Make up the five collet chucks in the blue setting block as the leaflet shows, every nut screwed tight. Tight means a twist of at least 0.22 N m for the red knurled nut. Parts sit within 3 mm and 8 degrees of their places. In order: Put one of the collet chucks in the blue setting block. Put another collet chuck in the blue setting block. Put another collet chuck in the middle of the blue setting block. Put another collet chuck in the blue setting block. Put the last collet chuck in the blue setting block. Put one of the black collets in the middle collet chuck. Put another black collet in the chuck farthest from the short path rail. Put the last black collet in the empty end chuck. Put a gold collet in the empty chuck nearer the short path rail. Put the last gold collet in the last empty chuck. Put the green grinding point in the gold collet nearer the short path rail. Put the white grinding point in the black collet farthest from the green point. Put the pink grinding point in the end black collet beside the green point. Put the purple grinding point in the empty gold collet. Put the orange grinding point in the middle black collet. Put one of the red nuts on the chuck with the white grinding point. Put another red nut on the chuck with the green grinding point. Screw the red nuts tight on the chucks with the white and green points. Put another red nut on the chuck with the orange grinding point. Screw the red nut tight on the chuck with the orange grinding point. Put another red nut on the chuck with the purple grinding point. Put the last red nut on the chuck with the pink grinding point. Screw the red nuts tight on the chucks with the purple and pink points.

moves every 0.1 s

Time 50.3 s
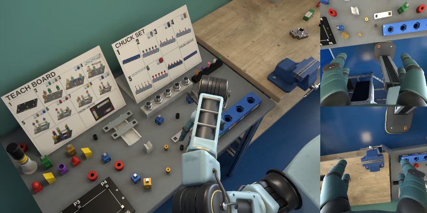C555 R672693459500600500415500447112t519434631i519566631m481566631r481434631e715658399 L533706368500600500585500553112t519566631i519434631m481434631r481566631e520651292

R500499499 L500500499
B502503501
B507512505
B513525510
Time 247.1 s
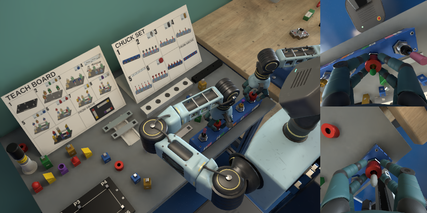C555 R602760446500600500599500489027t519479631i519522631m481522631r481478632e678702448 L558760409500600500403500474016t520516628i519484629m481482630r481518629e496708365

Ri500498500r500502500 Lt499502502i500496503m500499501r500503502
Rt500504501i500495500m500496501r500506500 L499500498500501500500t499501503i500495503m500498501r500499502
R500499499501502500500i500495500 L499500498500503500500i500495502r500503501
R500499499501504500500t500505500i500495500m500495500 L500500498500504500500t499502501i500501500m500501500r500499500
R500499498500505500500t500504498i500494498m500494498r500507498 L500499498500505500500t500494497i500515495m500514495r500487495
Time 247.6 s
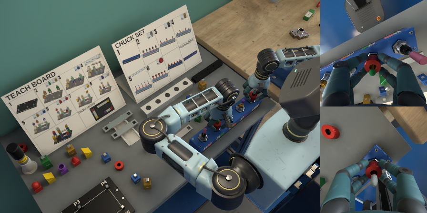C555 R602760446500600500599500487019t519482632i519517631m481518632r481483632e679702448 L558760409500600500403500477021t519517631i519480631m481480631r481520631e495708365

R500500498500508500500t500510496i500484494m500484494r500517493 L500499499500508500500t500484492i500529486m500529486r500472487
R500500499500512500500t500501500i500499500m500498500r500501499 L500499499500512500500t500474485i500539474m500540474r500462475
R500499499500525500500i500498500m500498500r500503499 L500499498500525500500t500480489i500532479m500534478r500465477
R500499498500543500500t499504499i500491497m500491497r500511496 L500499498501543500500t499488495i500522488m500526487r500472485
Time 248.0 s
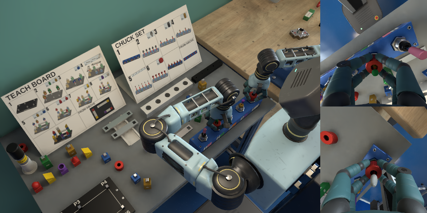C555 R602760446500600500596500472014t519485631i519515631m481516631r481484631e679702448 L558760409500600500400500492004t520510627i519490628m481487629r481515630e496707366

R500499498500557500500t499509496i500484493m500484493r500518493 L500499498500557500500t499490496i500519489m500524488r500475487
R500499498500563500500t499508497i500486494m500486494r500515494 L500499498500564500500t499488494i500522487m500527485r500472484
R500499499500565500500t500505498i500490496m500490496r500511496 L500499498500565500500t499486492i500525484m500530482r500469482
R500499499500565500500t500503499i500492497m500492497r500509497 L500499498500565500500t499485492i500526483r500468481
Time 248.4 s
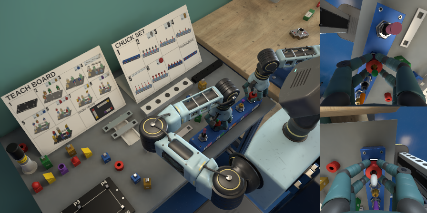C555 R602760446500600500552500415012t519486630i519514630m481515630r481486631e679703448 L558760409500600500421500561004t520511627i519490628m481486629r481515630e495706366

R500499498500566500500i500493497m500493497r500508497 L500499497500565500500i500526484
R500499498500566500500t500502499i500493498m500494498 L500499498500565500500t499486493r500469482
R500499498500565500500r500508497 L500499498500565500500
R500499499500565500500t499503499i500493497m500493497 L500499498500565500500
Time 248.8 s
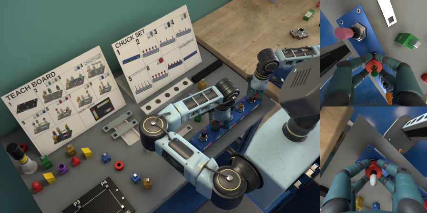C555 R602760446500600500474500403013t519485630i519514631m481515630r481486631e678703448 L558760409500600500489500599004t520510627i519490628m481486629r481515630e495704366

R500499499500565501500t499504499i500491497m500491497r500510497 L500498497500565500500i500525485m500529483
R500499498500566501500t499505498i500490496m500490496r500511496 L500498497500565500500
R500499498500565500500 L500499497500566500500
R500499498500565500500 L500499498500566500500t499487494i500524485r500470483
